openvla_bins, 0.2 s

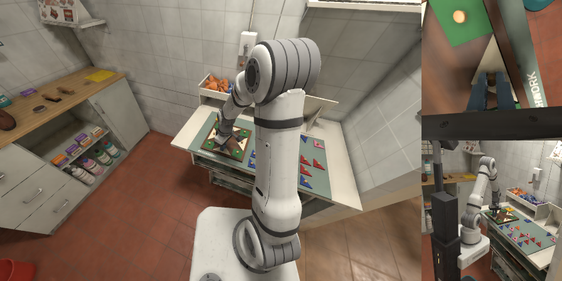R 67 41 785, 0 65 76, -62 60 -51, 11. Base. Camera 662, 0 -65 -76

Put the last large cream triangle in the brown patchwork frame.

128 128 128 128 128 128 50 128 128 128
